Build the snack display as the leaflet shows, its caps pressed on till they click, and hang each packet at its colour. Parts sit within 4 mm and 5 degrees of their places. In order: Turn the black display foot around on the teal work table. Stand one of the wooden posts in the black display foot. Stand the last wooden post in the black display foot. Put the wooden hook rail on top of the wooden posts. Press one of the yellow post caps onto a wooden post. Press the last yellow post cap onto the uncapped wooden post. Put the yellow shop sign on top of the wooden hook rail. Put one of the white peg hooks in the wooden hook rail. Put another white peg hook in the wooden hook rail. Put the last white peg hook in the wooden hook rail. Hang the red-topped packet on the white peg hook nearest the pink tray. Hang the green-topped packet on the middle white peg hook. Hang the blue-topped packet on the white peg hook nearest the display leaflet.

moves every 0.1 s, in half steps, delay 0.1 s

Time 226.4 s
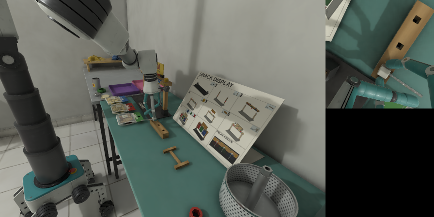C527 R492601416512599506413514453047t500553655i515508700m484510700e454492332

Ri496499499m506497499
Ri493498499m508497498
Ri491498499m510496498
Ri490499498m510497497
Ri489499497m511497497
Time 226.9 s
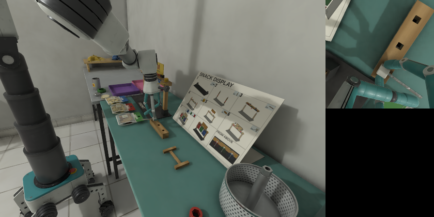C527 R492601416512599506413514453043t500553655i514507700m487507700e454492332

Ri489500497m511498497
hold
hold
R497476501
R499450502
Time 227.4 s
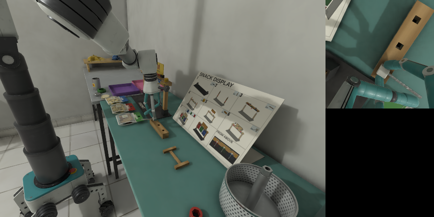C527 R492601415512599506413514453043t500553655i513507701m487507701e454492332

R500416507
R498394513
R499376523500502500500
R500368532
R501366537e518462510
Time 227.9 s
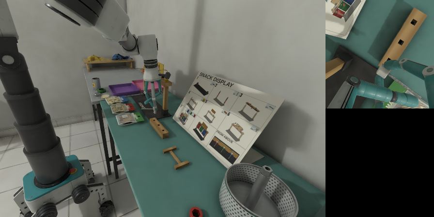C527 R492584418513599507413515454043t500553655i513507701m487507701e456485329

R501366544499502502500e521466519
R501370552
R503376560500502500500
R504394573500502500500
R506418584
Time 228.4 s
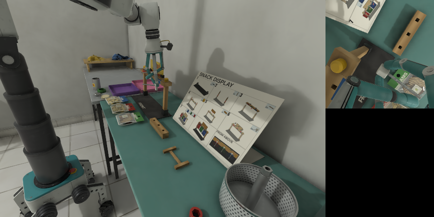C527 R493556427513599507412514455043t500553655i513507701m487507701e460479334

R506454591499502502500
R506484591
R506506577498502499500
R502514557
R500512532
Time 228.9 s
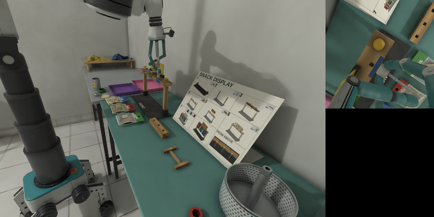C527 R495547446512599506411513456043t500553655i513507701m487507701e466483352

R498504513
R498500503
hold
hold
R499498502501500498500
R502500504503498495500
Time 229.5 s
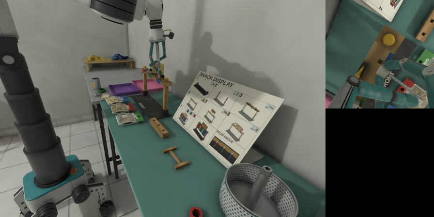C527 R495549450513599506411514456043t500553655i513507701m487507701e466484356

R505502503504494493500
R507502504503494492500
R505504503
R502506504
R501508503501500498500
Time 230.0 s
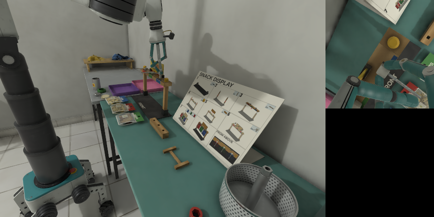C527 R497550451516598508413518454043t500553655i513507701m487507701e466485356

R499510502
R498512499
R498512499
R497512501
R497510501
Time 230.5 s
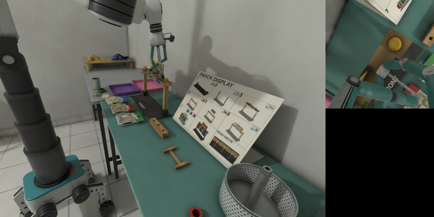C527 R498552451517598508413519454043t500553655i513507701m487507701e465486355

R496510499
R496510499
R496512499
R497510501
hold
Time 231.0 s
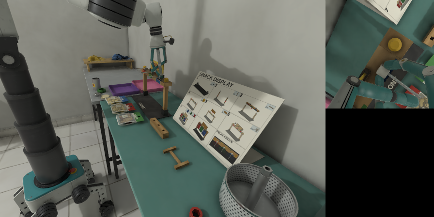C527 R498555451517598508413519454043t500553655i513507701m487507701e465487355

hold
hold
Ri505503500m494503500
Ri504502499m495503500
Ri504502499m496502499
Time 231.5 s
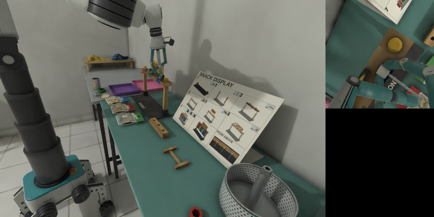C527 R498556451517598508413519454043t500553655i513507700m486507701e465487355

Ri505503499m495503499
Ri506504500m495504500
Ri506504500
Ri503502500m498502500
hold
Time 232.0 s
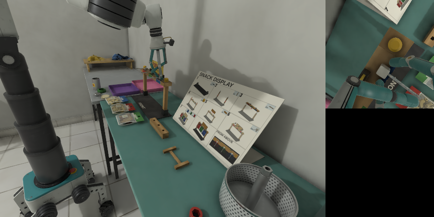C527 R498556451517598508413519454056t500553655i522513699m478513700e465487355

hold
hold
hold
R492474497
R486450495500504500500
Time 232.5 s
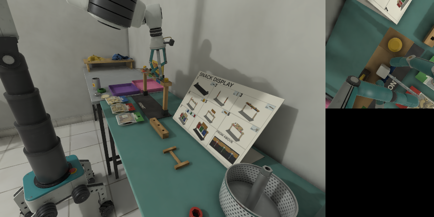C527 R498556451517598508413519454058t500553655i523513699m477513700e465487355

R478430493502516504500
R468428490503530507500
R453442487504540508500
R436464483504544508500
R426492481504548508500
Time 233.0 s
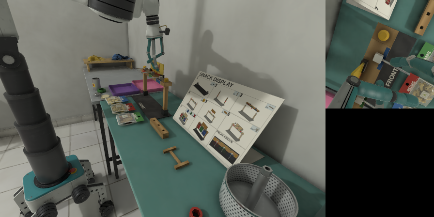C527 R493545449515598508407517467058t500553655i523513699m477513700e466484354

R423512482503548509500
R425530483503548509500
R428540485503548509500
R430546486502548508500
R433548488502548508500
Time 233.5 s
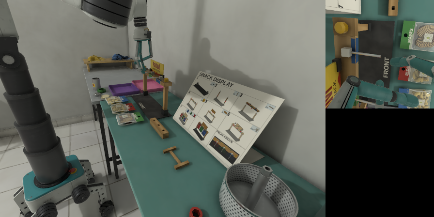C527 R476549445511599506401511506058t500553655i523513699m477513700e464487350

R436554491502548508500e488522489
R438556492502548508500
R441560494503548507500
R443562495500548507500
R446564497501548506500
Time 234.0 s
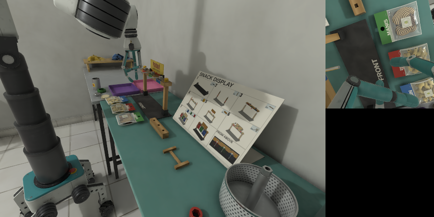C527 R464560443508600504408506538058t500553655i523513699m477513700e461493349

R450566500501548506500
R450570502501548506500
R453570505500548507500
R458570505498548506500
R459570506498548506500
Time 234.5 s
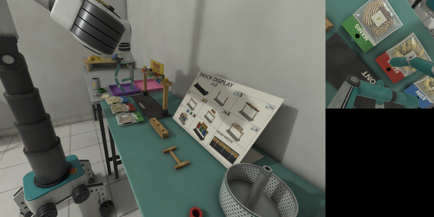C527 R452576443504600502430501571058t500553655i523513699m477513700e457502350

R461570507499546504500
R466566508499544504500
R470560509501536503500
R476552508499528502500
R482534505
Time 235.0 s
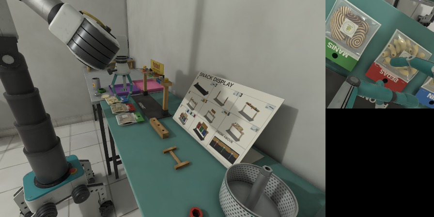C527 R445591444500600500456500590058t500553655i523513699m477513700e451512353

hold
hold
hold
hold
Ri510506501m491505501
Ri510506502m490506502
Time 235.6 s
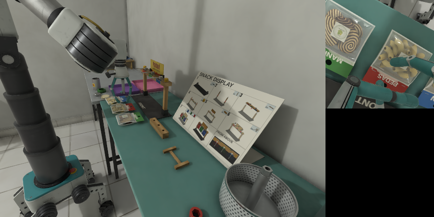C527 R444594445500600500460500592058t500553655i523513699m477513700e450515354

Ri510506502m490506502
Ri510506501m490506501
Ri510506501m490506501
Ri510506501m490506501
Ri511506500m489506500
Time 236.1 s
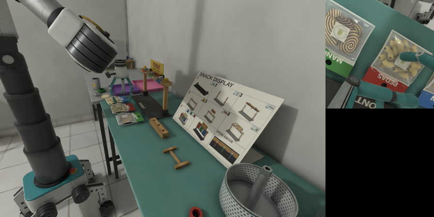C527 R444594445500600500460500592085t500553655i541524702m460523702e450515354

Ri511506500m489506500
Ri511506500m489506500
Ri511506499m489506499
Ri511506499m489506499
Ri510506499m489506499
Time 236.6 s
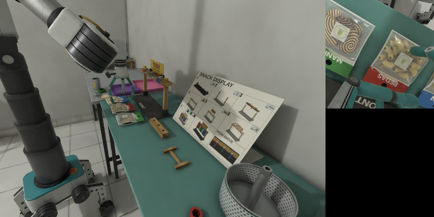C527 R444594445500600500460500592110t500553655i557533702m444532702e450515354

Ri507504499m492505499
Ri506504499m493504499
Ri505503500m494504500
Rm496503500
Ri503502500m496503500
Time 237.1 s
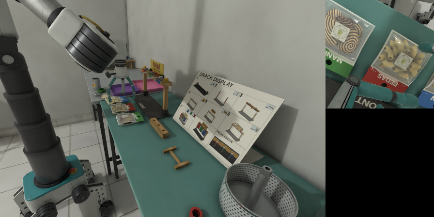C527 R444594445500600500460500592130t500553655i569540701m430541701e450515354

Ri504502500m495503500
Ri504502500
Ri504502500m495502500
Ri504502500m495503499
Ri504503500m495503499
Ri504503499m495503498
Ri505503499m495503499
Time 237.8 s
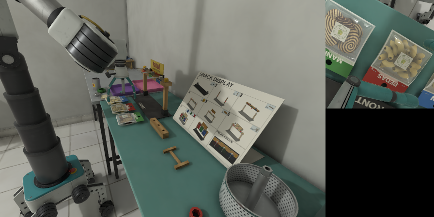C527 R444594445500600500460500592142t500553655i576544701m421545701e450515354

Ri505503499m496502499
Ri504502499
Ri503502499
hold
R497500501
R497518501
R497540501500502500500
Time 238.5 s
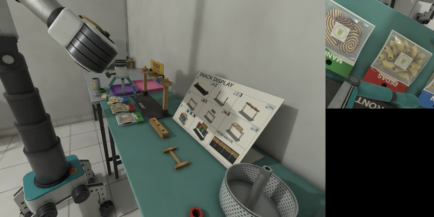C527 R444594445500600500460500592153t500553655i584549699m416549699e450515354

R496558499
R497564501
R497558501
R497546501
R497526501
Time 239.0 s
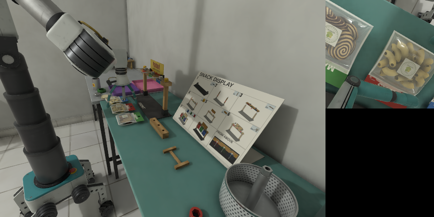C527 R444605445500600500461500592153t500553655i584549699m416549699e447518355

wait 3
Ri498498500m502499500
R497498501
Ri497498500m502499500
Ri496498500m503498500
Ri496498500m503498500
Ri495497500m504498500
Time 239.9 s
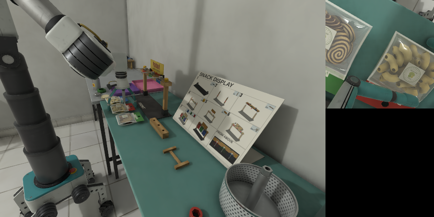C527 R444609445500600500461500592147t500553655i581546699m419547699e446520355

Ri495497500m504498500
Ri494497500m505497500
Ri494497500m505497500
Ri494497500m505497500
Rm506497500
Ri495497501m507497501
Ri493497501m509497501
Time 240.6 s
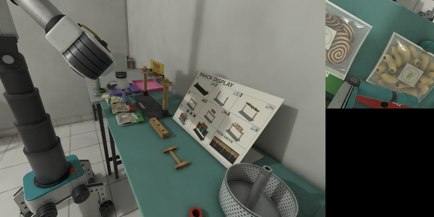C527 R444609445500600500461500592132t500553655i570540699m427541699e446520355

Ri490496502m511497501
R497486501i488497502m512497502
R497466501502500497500i485498502m514497502
R496448502505500489500i483499502m516497502
R495442504511498476500
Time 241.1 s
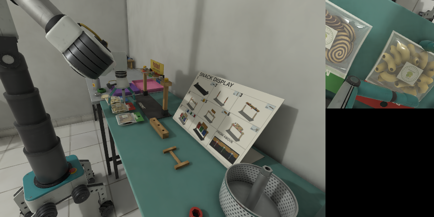C527 R444607445501600500461500592130t500553655i570538699m429540699e446519355

R492442509515498467500
R492444512519498462500
R493446517520500460500
R494448520521500459500
R494450523519500457500
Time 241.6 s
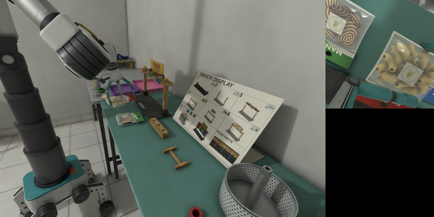C527 R445595447523597511459499591130t500553655i570539699m430539699e445519350

R493452524520498456500
R496454527520498456500
R496456527520498456500e486520507
R498458528519500457500
R499460531519498457500
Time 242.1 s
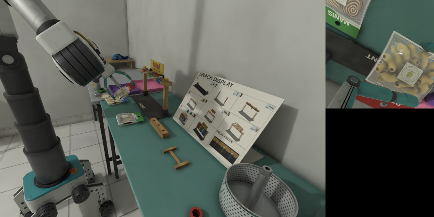C527 R446584454551582525458498591130t500553655i570539699m430539699e440524351

R499462533520498456500
R500466536520498456500
R502470540520500456500
R504474544519500457500
R505478547519500457500
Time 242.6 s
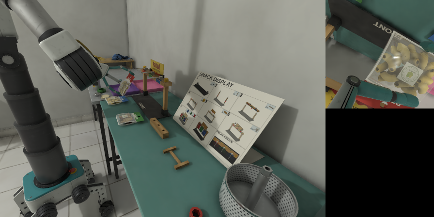C527 R448575462574557536457499590130t500553655i570539699m430539699e436529357

R505482549520498456500e490516544
R507488551520498456500
R509492552519498457500
R507496551520498460500
R506498548517498464500
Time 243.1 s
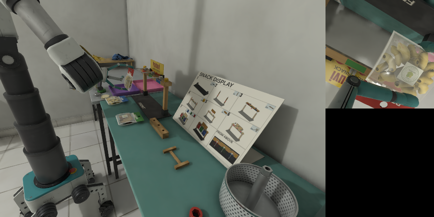C527 R451570473587525542457499590130t500553655i570539699m430539699e433534367

R507500543514498468500
R507502539511500476500
R504502529506500485500
R500500517503500492500
hold
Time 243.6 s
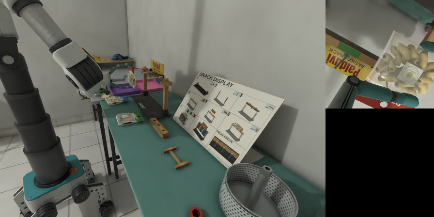C527 R453569481590502544456500590130t500553655i570539699m430539699e429537377

hold
hold
R501498503
R504498505502502501500
R507498507
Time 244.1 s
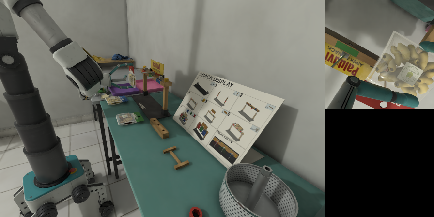C527 R454569483590500544456500590130t500553655i570539699m430539699e429537378

R508500510502504501500
R508500510501504503500
R509500508
R510500507
R510500507e508492506
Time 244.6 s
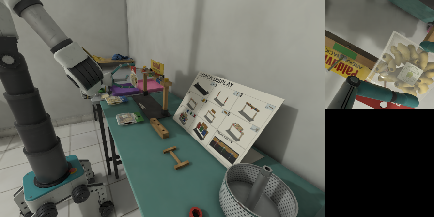C527 R456569485591501542458499591130t500553655i570539699m430539699e428538380

R510500507
R510500507
R510500507
R510498507
R510498507
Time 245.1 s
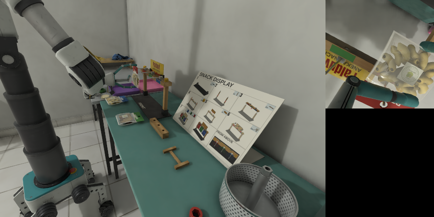C527 R459570486591501542458499591130t500553655i570539699m430539699e429536381

R510500507
R510500507
R510500507
R510498507
R510500507500504500500
